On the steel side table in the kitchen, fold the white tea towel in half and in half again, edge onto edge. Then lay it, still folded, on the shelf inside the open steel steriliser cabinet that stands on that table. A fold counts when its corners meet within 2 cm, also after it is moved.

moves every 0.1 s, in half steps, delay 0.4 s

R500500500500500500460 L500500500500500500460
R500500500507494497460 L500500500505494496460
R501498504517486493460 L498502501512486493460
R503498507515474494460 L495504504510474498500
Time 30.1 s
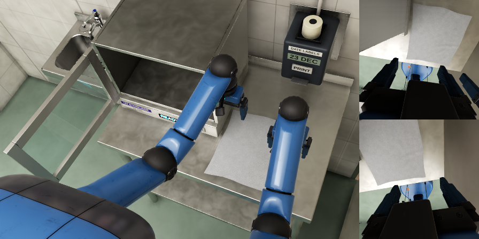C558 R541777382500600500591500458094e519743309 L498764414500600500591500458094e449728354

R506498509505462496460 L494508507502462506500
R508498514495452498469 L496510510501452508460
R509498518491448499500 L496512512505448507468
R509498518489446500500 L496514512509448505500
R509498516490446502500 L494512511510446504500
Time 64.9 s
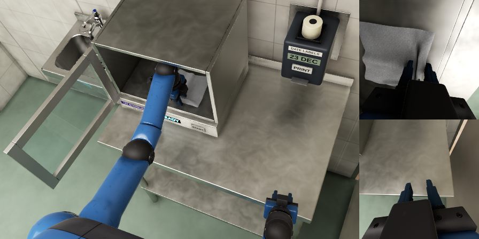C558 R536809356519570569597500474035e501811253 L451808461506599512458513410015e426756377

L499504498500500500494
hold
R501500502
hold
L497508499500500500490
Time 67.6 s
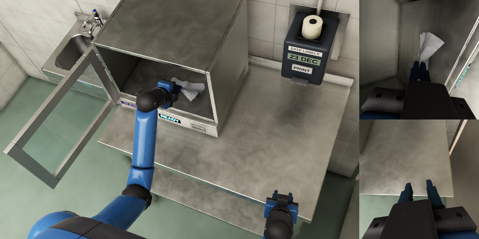C558 R536809356519570568596500474035e501811253 L452784461534559573475581447003e416792351

hold
hold
hold
hold
hold
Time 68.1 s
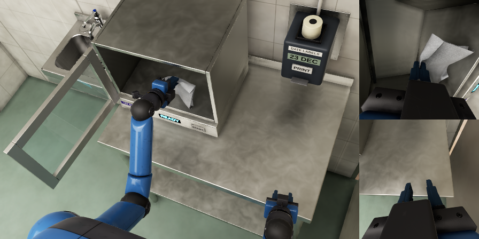C558 R536809356519570568596500474035e501811253 L452774461538544581481590460003e415793349

hold
hold
hold
hold
hold
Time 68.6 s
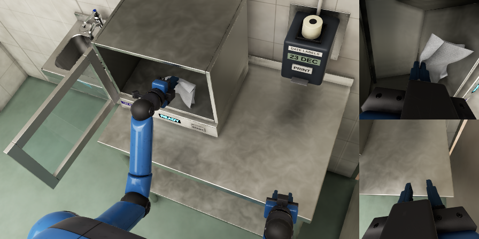C558 R536809356519570568596500474035e501811253 L452774461538544581481590460003e415793349

hold
hold
hold
hold
hold
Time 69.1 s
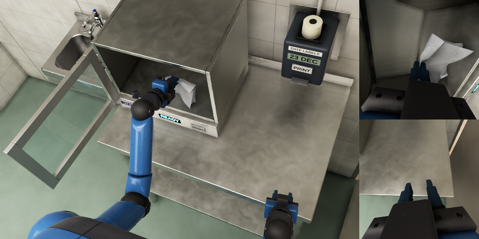C558 R536809356519570568596500474035e501811253 L452774461538544581481590460003e415793349

hold
hold
hold
hold
hold
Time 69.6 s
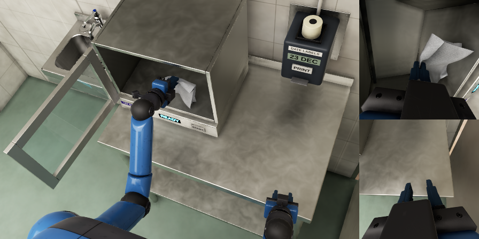C558 R536809356519570568596500474035e501811253 L452774461538544581481590460003e415793349

hold
hold
hold
hold
L509488512507500495500
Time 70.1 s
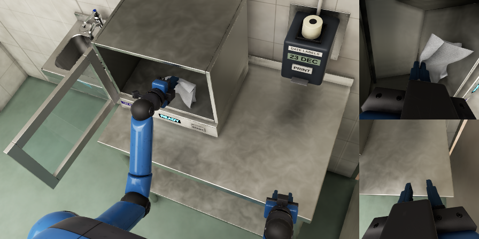C558 R536809356519570568596500474035e501811253 L452774461538544581481590460003e415793349

L520476529514500492500
L530476555517500493500
L540482574515500494500
L546490589511500496500
L547496596507500497500
L545498596507500495500
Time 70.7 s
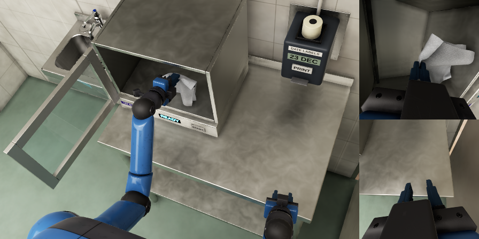C558 R536809356519570568596500474035e501811253 L455771466539538584484593466003e416791352

L543500593507500495500
L537502578
L531506563502500499500
L524512551
L512530525499500503500
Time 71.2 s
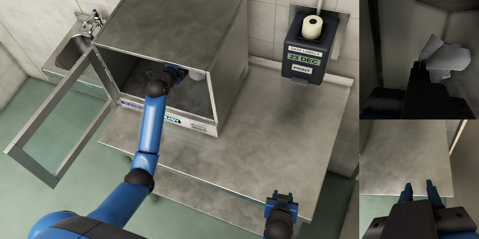C558 R536809356519570568596500474035e501811253 L467770491541529587488596474003e423773368

L499546496495500504500
L486542469491500504500
L475524448489500504500
L467514433489500504500
L465510428489500504500
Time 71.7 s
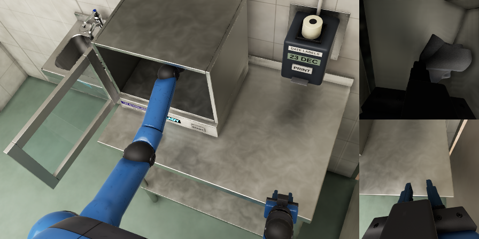C558 R536809356519570568596500474035e501811253 L473775504541529587488596474003e426759376

L467512427488500507500
L468518431486500508500
L470532436483500507500
L473548442481500507500
L474556446480500510500
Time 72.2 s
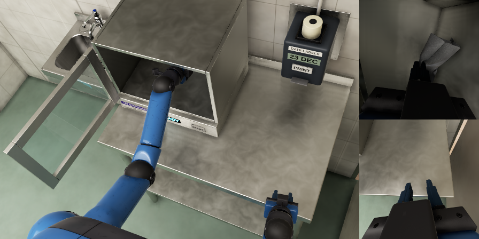C558 R536809356519570568596500474035e501811253 L465781488539539583483592464003e421779364

L476556449478502511500
L480552454480502510500
L482548460480500510500
L484544465481500507500
L487534473485500506500
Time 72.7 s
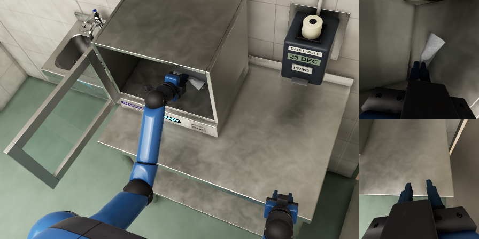C558 R536809356519570568596500474035e501811253 L458792472535555576477583450003e418789355

L491520484
L498506494496500501500
hold
hold
L499498498500500500523
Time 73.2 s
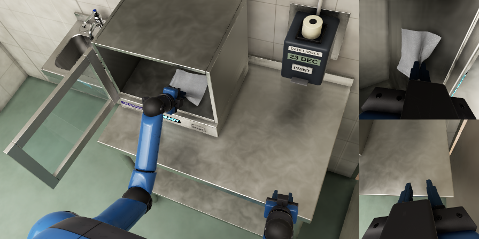C558 R536809356519570568596500474035e501811253 L453803462531569566471573438003e416792351

L499496496
L498496494
L497496493
L496494491
L492492490
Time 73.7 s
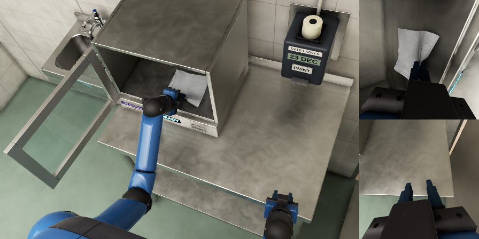C558 R536809356519570568596500474035e501811253 L453804462531569565471572437003e416792351

L481492495
L468492500
L451490507
L435486511
L429484511502500499500
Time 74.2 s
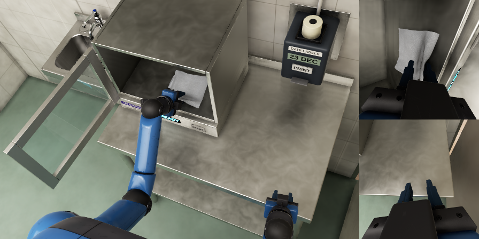C558 R536809356519570568596500474035e501811253 L451802460531569565471572437026e415793350

L430484508
L430484508
L429482507502502499520
L428484498504506499500
L435482487507512497500
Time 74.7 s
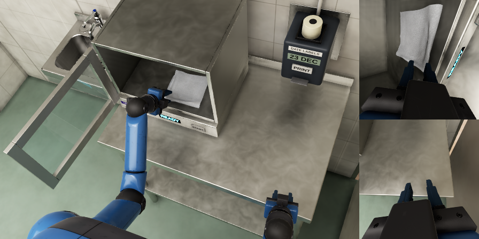C558 R536809356519570568597500474035e501811253 L436799462531569565471573438026e408792352

L467488459510524494500
L501494437513534490500
L518496443513530490500
L521498460510522494500
R500500500 L513500480
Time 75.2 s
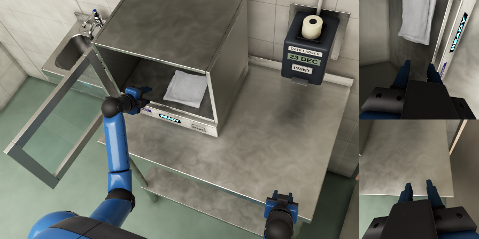C558 R536809356519571568597500474035e501811253 L418794461537565566468576443046e399794350

hold
L500500500500502500500
hold
hold
hold
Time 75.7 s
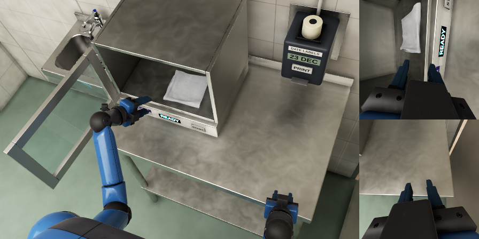C558 R536809356519570568596500474035e501811253 L421794449553557562462582457046e397798343

hold
hold
hold
hold
hold
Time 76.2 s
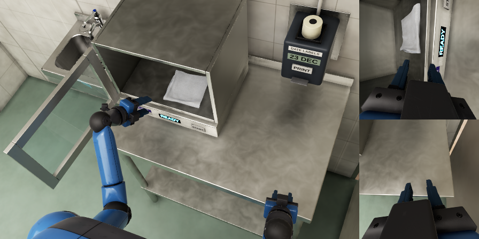C558 R536809356519570568596500474035e501811253 L421794449554557562462582457046e397798343

hold
hold
hold
hold
hold
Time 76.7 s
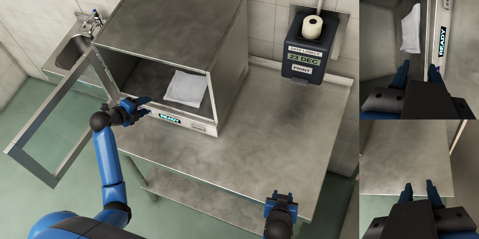C558 R536809356519570568596500474035e501811253 L421794449554557562462582457046e397798343

done
